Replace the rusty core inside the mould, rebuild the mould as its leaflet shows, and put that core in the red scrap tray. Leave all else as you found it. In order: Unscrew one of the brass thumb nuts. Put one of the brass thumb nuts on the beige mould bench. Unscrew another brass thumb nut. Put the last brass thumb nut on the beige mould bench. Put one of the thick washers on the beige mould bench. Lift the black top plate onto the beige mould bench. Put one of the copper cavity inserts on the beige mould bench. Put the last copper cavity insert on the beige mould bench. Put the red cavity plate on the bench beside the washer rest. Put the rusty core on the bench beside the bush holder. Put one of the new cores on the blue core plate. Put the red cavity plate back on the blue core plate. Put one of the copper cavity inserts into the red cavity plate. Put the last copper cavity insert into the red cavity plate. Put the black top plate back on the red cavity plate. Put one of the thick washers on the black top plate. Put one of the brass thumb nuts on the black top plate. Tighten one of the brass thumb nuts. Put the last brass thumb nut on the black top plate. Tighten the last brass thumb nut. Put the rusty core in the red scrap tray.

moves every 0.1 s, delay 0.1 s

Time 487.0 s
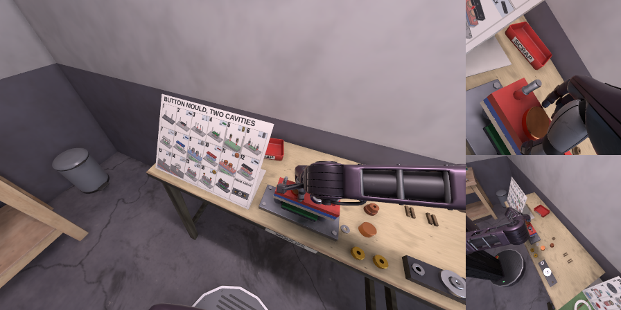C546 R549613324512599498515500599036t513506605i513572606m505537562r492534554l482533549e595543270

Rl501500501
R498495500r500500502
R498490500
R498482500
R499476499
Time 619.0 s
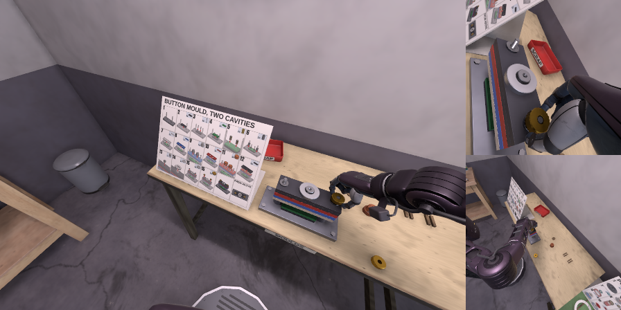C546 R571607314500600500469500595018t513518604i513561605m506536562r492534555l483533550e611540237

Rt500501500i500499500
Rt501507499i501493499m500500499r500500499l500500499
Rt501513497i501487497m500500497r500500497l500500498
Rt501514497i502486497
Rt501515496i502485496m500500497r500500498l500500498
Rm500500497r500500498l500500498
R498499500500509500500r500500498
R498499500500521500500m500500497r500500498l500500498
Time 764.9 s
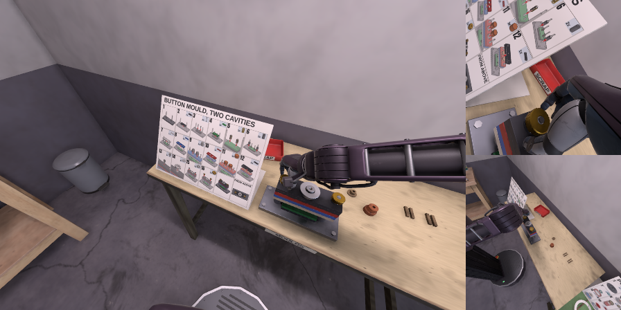C546 R539607329500600500477500597028t513512604i513567606m505537562r492534556l482533550e589527270

R499500500499466500500e507504494
R498499500500473500500
R498498501501484500500
hold
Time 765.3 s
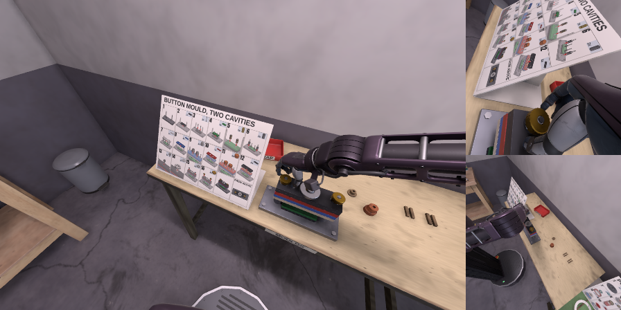C546 R538606329500600500442500581028t513512604i513567606m505537562r492534556l482533550e592529268

hold
Rt500505500i500495500
hold
Rt500505500i500494500
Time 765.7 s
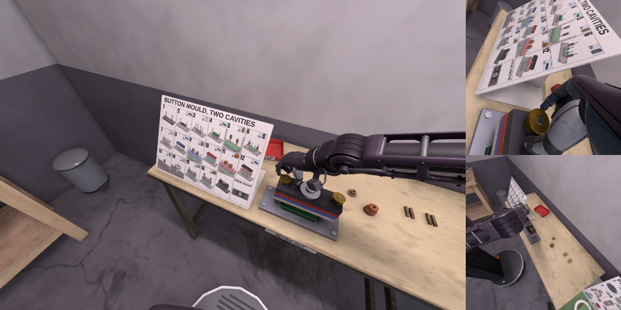C546 R538606329500600500440500580024t513514604i513564606m505537562r492534556l482533550e592529268

Rt500504500i500494500
Rt500504500i500494500
Rt500504500i500494500
Rt500504499i500493498
Rt501514496i502484495m500500498r500500498l501500498
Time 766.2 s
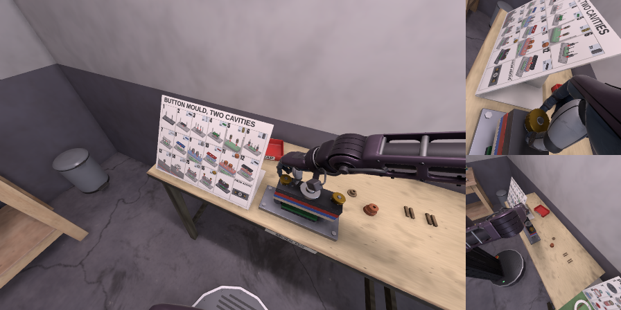C546 R538606329500600500440500580017t512518605i513559606m505537562r492534556l482533550e592529268

Rt502523493i503476491m500500497
Rt503524492i504475490r500500497
Rt503525492i505474490m500500497l500500498
Rr500500498
Rm500500497r500500498l500500498
Rr500500498l501501498
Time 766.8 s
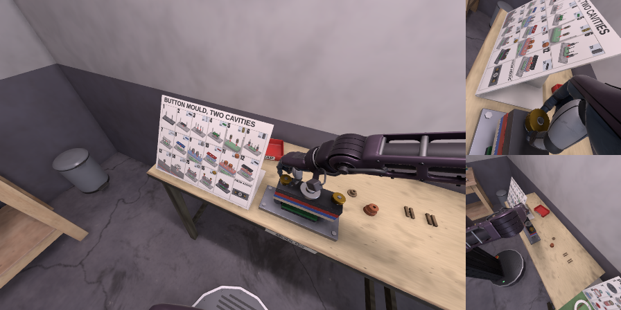C546 R538606329500600500440500580015t512520604i512557605m505537558r492534552l482533547e592530268

hold
R499500499500502500500m500500498r500500498l500500498
R499500499500510500500e503505499
R499500499500520500500
R499499499500526500500m500501498r500501498l500501499
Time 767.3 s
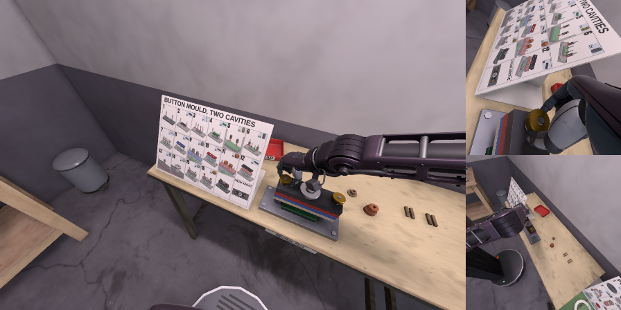C546 R538606329500600500443500582015t512520604i512557605m505537555r492534549l482534544e593530268

R499499499501528500500
R499499499501528500500
R500499499501528500500
R499499499500528500500
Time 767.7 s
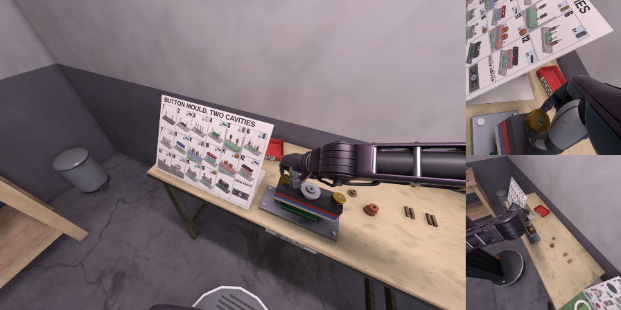C546 R539606329500600500475500597015t510520604i513557605m505538553r492534548l482535543e594534268

R499499499500528500500
R499499499500528500500
R499499499500528500500t508525492i503475490r500501499l500501500e483495515
R497499498500527499500e478489516
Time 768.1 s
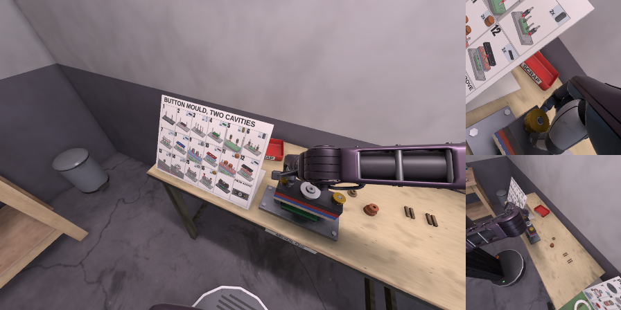C546 R539606329500600501511499599015t508520604i513557605m505538553r492534548l482535543e590536273

R497499498500527499500t510524492e472482516
R496500499500527500500e468478516
R496499499500528500500t514523492i497475489r500501500e465477515
R496499499500527500500e467481514
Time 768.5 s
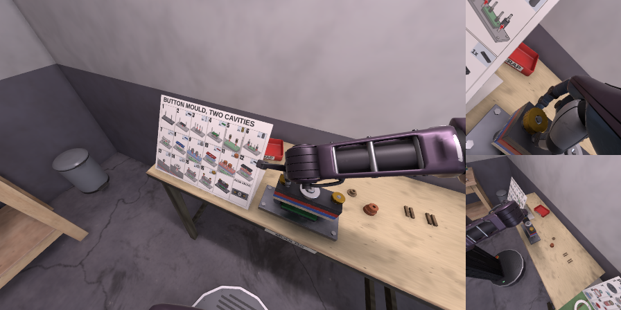C546 R540606329500600501546499589012t505522603i521556605m505538553r492535547l482535543e581530279

R497499499499528500500t518524492i499475490e467484512
R497499499499528500500i504477492e468487511
R495499501500526500500e467488509
R493499503500520500500e472490507
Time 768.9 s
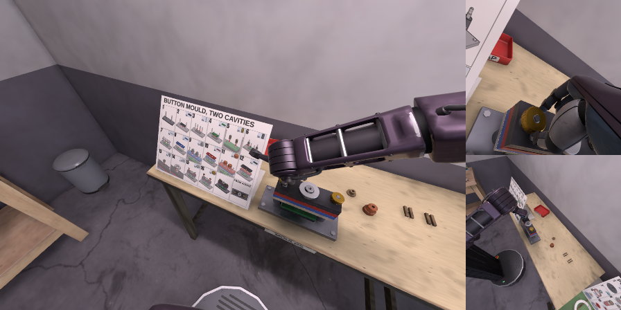C546 R540607328500600501575499567012t508522604i515555605m505538553r492536547l482536543e569524284

R493499504500514500500t506521493i504478491
R494499506500510501500e487497503
R494499506500510501500
R494499505501509501500
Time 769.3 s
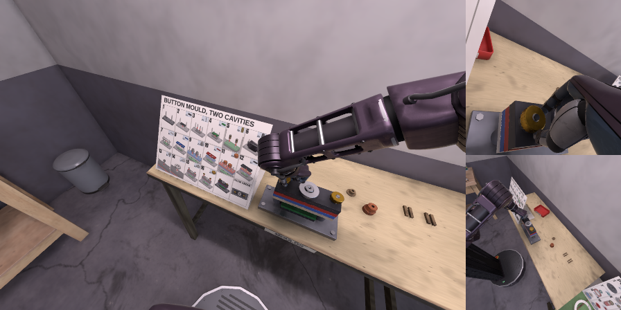C546 R540607328501600500588499548008t505526603i513554605m505538553r492536547l482536543e561522286

R494499504501510500500
R494499504500515500500e497508506
R494499504500520501500
R495499504500516501500e493505504
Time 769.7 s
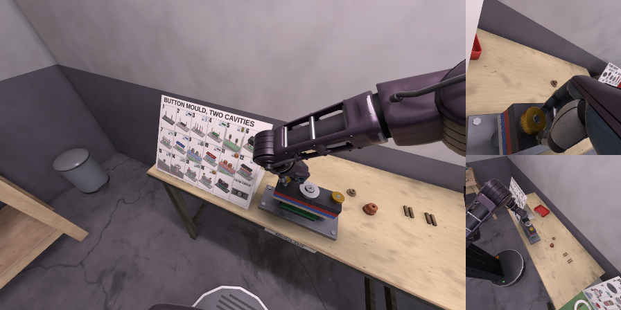C546 R540606328501600501594498534007t502527602i513554605m505538553r492536547l482536543e559522287

R495499504
hold
hold
hold
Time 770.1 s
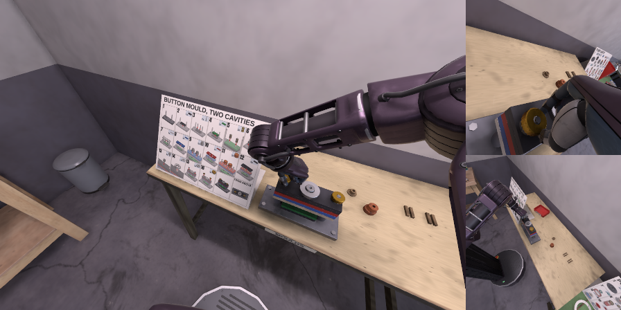C546 R540606327501600501598499521004t501529601i513553605m505538553r492536547l482536543e557524288

R498500501500500500500
hold
Rt513517494i504476490
hold
hold
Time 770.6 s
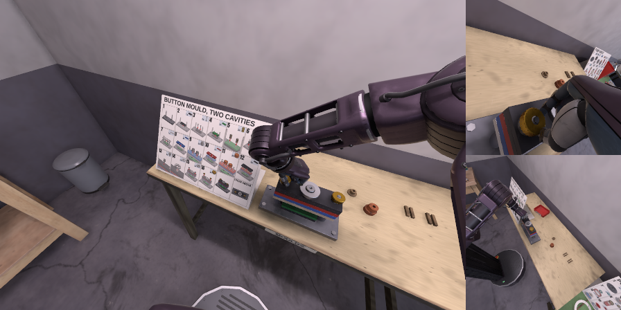C546 R541606327502600501598498520002t502530601i514551604m505538553r492536547l482536543e558523288

Rt512511497i503483493m500500501r500500501l500499501
Rt510498502i500498499m500498503r500498503l501498502
Rt510484503i499513501m500499507r500497505l500499504
Rt510481503i498516501m500501506r500499504l500499506
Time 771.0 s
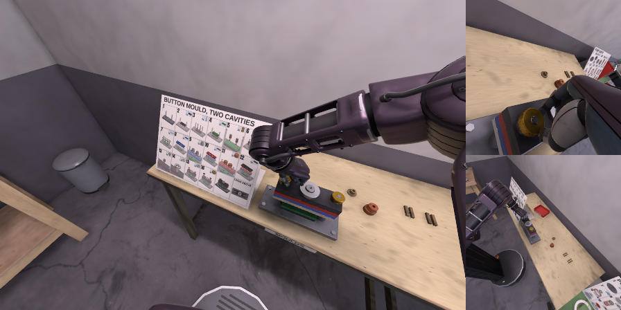C546 R541606327502600501598498520003t502529601i514552605m505537555r492535549l482534545e558523288

Rt513481503i499515501m500500505r500500503l500499504
Rt509488501i499506500m500500504r500500502
Rt502498500i500501500l500500501
Rt498502500r500500502
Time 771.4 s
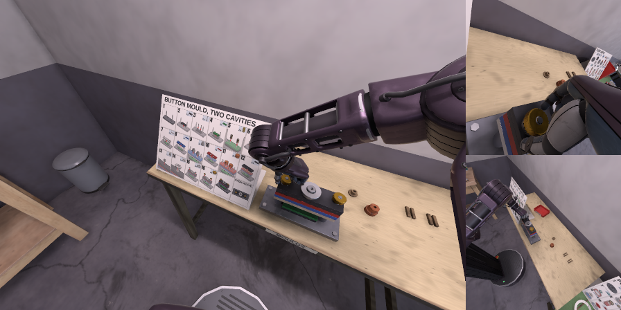C546 R541606327501600500598498521031t515508605i512567605m505537562r492534553l482533549e558523287

R498499500500491501500t497504500
R496499502500479501500r500500502
R496498502500469501500
R498499501500466500500e514490489
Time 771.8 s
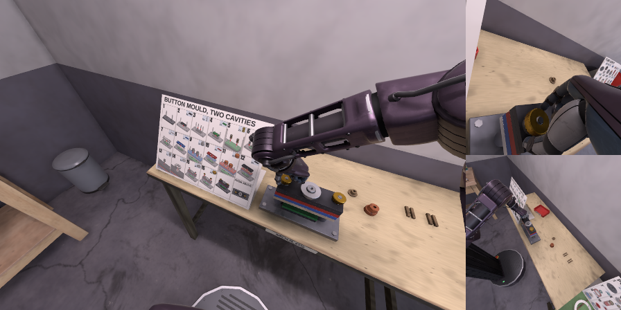C546 R540606328500600501593499537028t513512605i513567606m505537562r492534555l482533550e560522286

R499499500500466500500
R499499499500467500500e525500489
R499499499500467500500e535509488
R500500499500467500500e540516487
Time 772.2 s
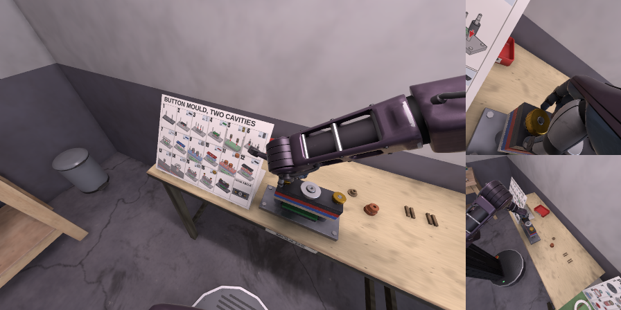C546 R540606329500600500568500574027t512512605i513567606m505537562r492534556l482533550e566520282

R500500499500467500500
R499500499500467500500
R499500500500467500500
R499500500500467500500
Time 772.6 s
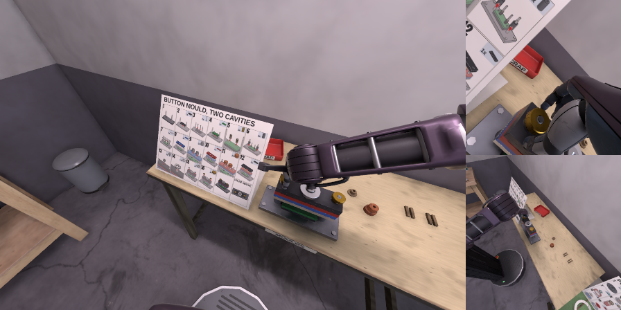C546 R539606329500600500530500595027t512512605i513567606m505537562r492534556l482533550e579524277

R499499500500467500500e524507483
R498499500500467500500
R499500500500466500500e520510486
R499500500500466500500e519512488
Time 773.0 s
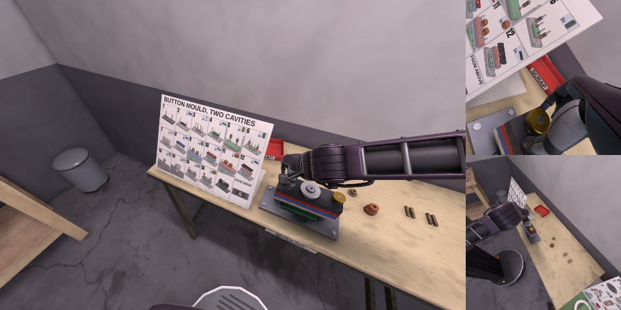C546 R539606329500600500486500599027t512512605i513567606m505537562r492534556l482533550e587526271

R499500499500466500500e517514490
R499500500500467500500e508506494
R499499501500476500500
R498499501501487500500
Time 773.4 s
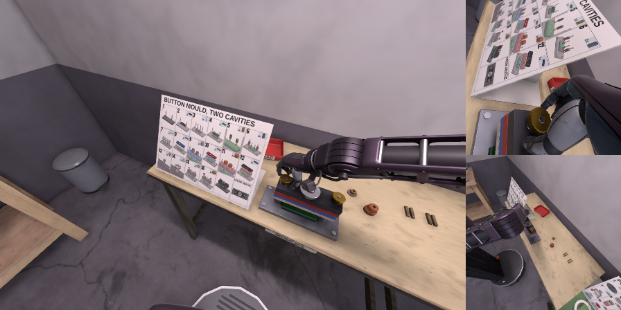C546 R538606329500600500445500584027t512512605i513567606m505537562r492534556l482533550e593530268

hold
R499500499t500502500i500497500
Rt500505500i500495500
Ri500495500
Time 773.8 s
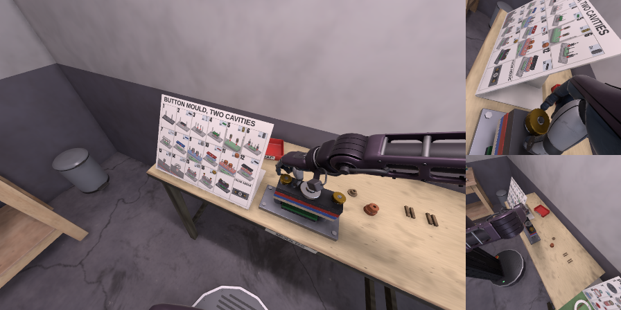C546 R538606329500600501440499580026t513513605i513565606m505537562r492534556l482533550e593529267

Rt500505500i500494500
Rt500504500i500494500
Rt500504500i500494500
Rt500501499i500497499
Rt501511498i502488497m500500499r500500499l501500499
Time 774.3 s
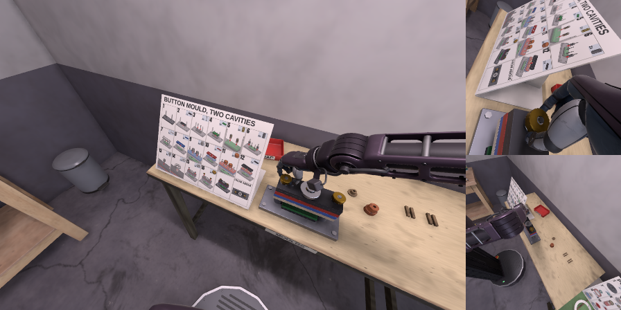C546 R538606329500600501440500580017t513519604i513559606m505537562r492534556l482533550e593529267

Rt502520494i503479493m500500497r500500497l501500498
Rt502525492i504474490
Rm500500497r500500497l500500498
Ri502474490m500500497l500500498
R497500498500503500500t501524492r500500498
R497500497499511500500m500500497r500500498l500500498e504506499
